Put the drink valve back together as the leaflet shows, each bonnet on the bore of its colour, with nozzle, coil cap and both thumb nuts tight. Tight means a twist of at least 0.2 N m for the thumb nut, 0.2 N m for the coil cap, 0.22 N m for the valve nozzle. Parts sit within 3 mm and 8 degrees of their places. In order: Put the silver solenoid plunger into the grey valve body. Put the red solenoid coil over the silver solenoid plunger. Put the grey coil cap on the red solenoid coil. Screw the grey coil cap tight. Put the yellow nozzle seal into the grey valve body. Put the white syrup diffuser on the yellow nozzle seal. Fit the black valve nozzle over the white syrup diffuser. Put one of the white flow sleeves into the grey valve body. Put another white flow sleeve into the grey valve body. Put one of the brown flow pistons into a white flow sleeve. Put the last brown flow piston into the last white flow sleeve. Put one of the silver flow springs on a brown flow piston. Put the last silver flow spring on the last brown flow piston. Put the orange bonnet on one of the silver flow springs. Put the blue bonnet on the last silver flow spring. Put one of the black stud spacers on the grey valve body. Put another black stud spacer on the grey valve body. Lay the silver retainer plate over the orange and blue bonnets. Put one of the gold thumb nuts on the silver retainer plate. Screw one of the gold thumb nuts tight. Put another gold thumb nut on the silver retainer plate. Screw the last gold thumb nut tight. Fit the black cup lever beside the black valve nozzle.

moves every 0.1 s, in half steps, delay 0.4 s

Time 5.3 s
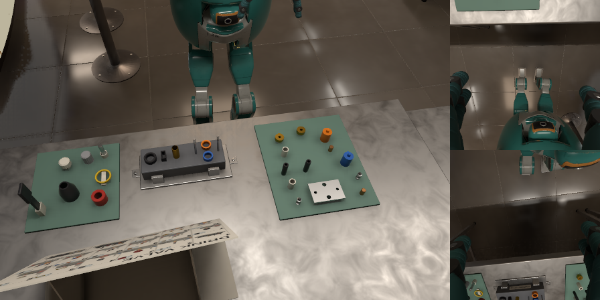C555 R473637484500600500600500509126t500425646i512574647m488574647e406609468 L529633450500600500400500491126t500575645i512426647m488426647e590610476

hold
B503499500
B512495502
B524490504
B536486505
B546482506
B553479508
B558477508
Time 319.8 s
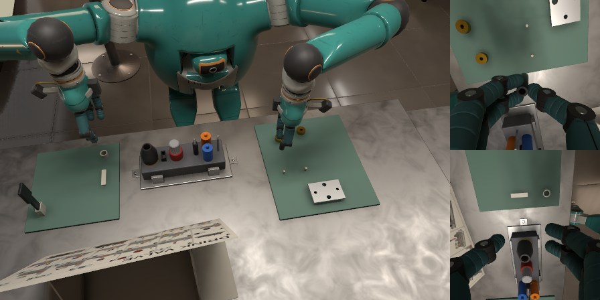C555 R426654373501600501486500599048t500467646i512532646m488532647e370626412 L535669377500600500492500400003t500511645i512490647m488491647e592620424

L439482507
L439488507
L439494509e455484484
L437498508
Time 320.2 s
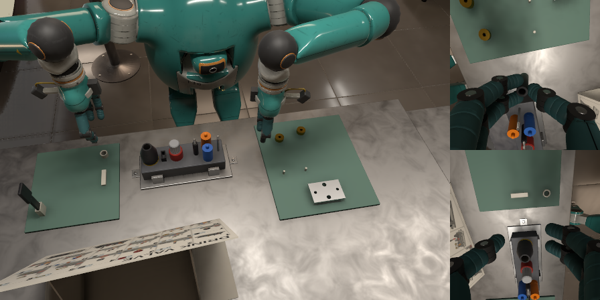C555 R426654373501600501486500599048t500467646i512532646m488532647e370626412 L522664378500600500492500400003t500511645i512490647m488491647e584616420

L437500508
L443504508
L457506506
L474510503
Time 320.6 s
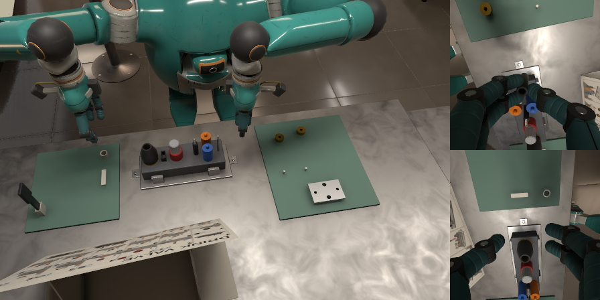C555 R426654373501600500486500599048t500467646i512532646m488532647e370626412 L507660380500600500492500400003t500511645i512490647m488491647e571613415

L489512501
L498510499
hold
hold
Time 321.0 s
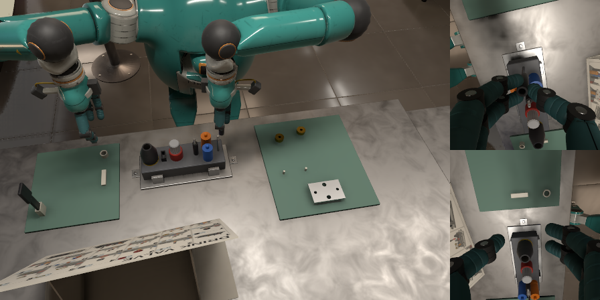C555 R426654373501600501486500599048t500467646i512532646m488532647e370626412 L496662382500600500491500400003t500511645i512490647m488491647e564612412

Lt500496499i500505498m500505498
hold
hold
L500502500502500499500
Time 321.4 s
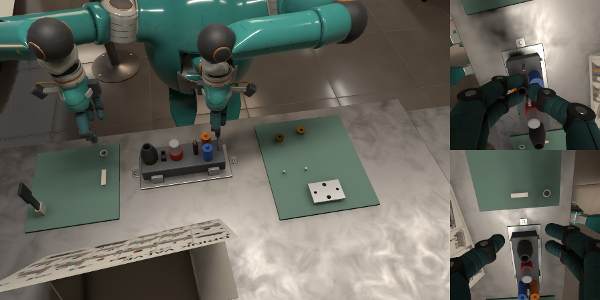C555 R426654373501600501486500599048t500467646i512532646m488532647e370626412 L496663382500600500492500400003t500511645i512490647m488491647e564613412

L500502500505500497500
L498504499505500497500
L498504499505500497500
L500504500505500497500
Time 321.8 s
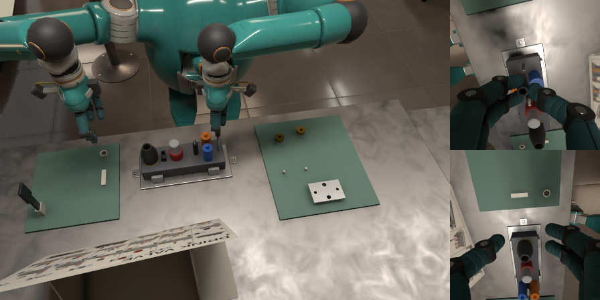C555 R426654373501600501486500599048t500467646i512532646m488532647e370626412 L496663382500600500492500400003t500511646i512491647m488492647e564613412

L500506500
L500510500
L501510498
L500500500
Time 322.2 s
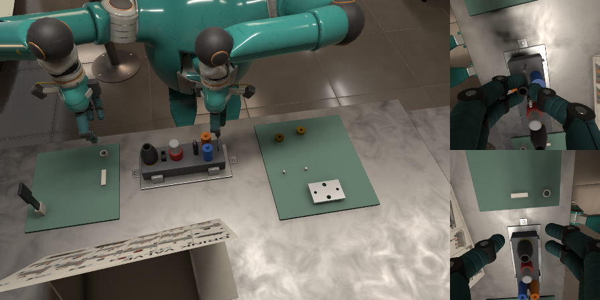C555 R426654373501600501486500599048t500467646i512532646m488532647e370626412 L495664382502600504492504400003t500511646i512491647m488492647e562614411

L500498500
hold
hold
hold
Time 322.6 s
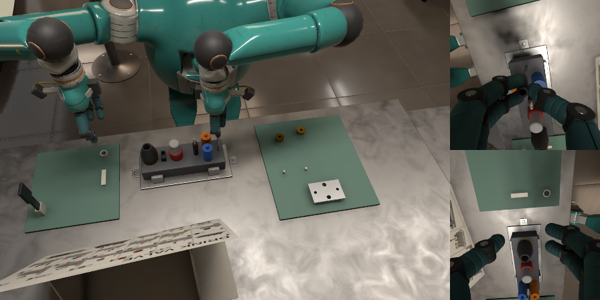C555 R426654373501600500486500599048t500467646i512532646m488532647e370626412 L496665382502600505492505400003t500511646i512491646m488492647e562614410

hold
hold
hold
L500498500498500501500
L500498500495500503500
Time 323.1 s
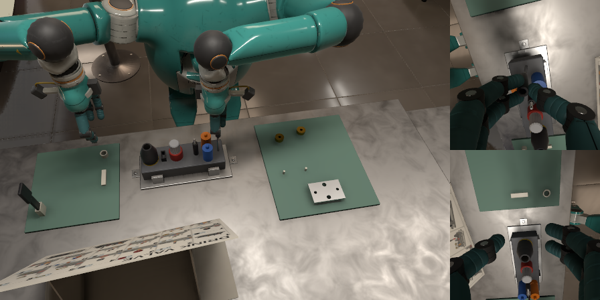C555 R426654373501600501486500599048t500467646i512532646m488532647e370626412 L495665382502600505492505400003t500511646i512491646m488492647e562614411

hold
L502502501
hold
L500504500
L500504500
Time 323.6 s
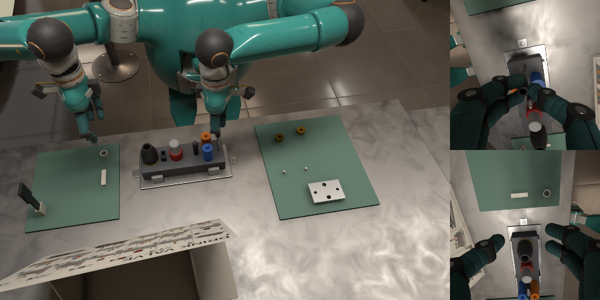C555 R426654373501600500486500599048t500467646i512532646m488532647e370626412 L495665382501600503491503400003t500511646i512491646m488492647e563614411

L500508500
L500510500
L500510500
L500510500
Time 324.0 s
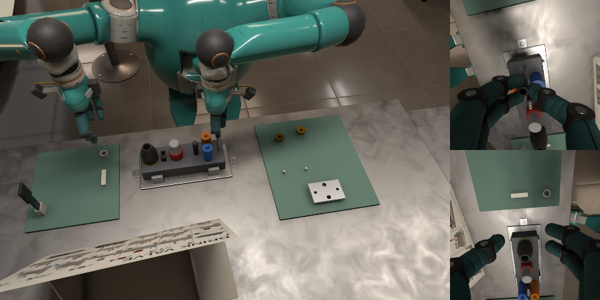C555 R426654373501600501486500599048t500467646i512532646m488532647e370626412 L496665382501600503492503400003t500511646i512491646m488492647e563614411

L500510500
L500510500
L500510500
L500510500
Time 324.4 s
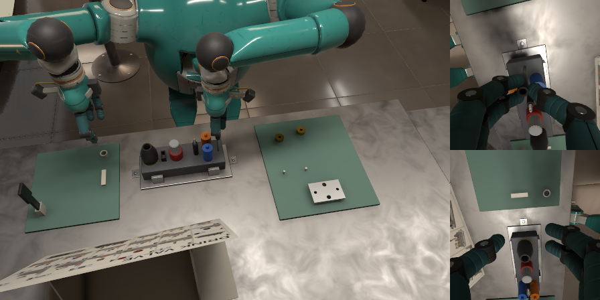C555 R426654373501600501486500599048t500467646i512532646m488532647e370626412 L496667382501600503492503400003t500511646i512491646m488492647e563615410

L500510500
L500510500t500494498i500503499m500503499
L500510500
L500510500
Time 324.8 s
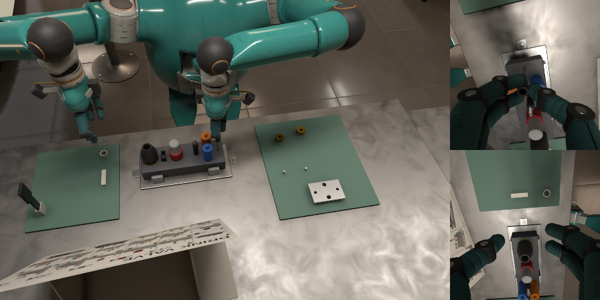C555 R426654373501600501486500599048t500467646i512532646m488532647e370626412 L496669382501600503492503400003t500511646i512491646m488492647e563616410

L500510500
L500512500
L500512500
L500510500
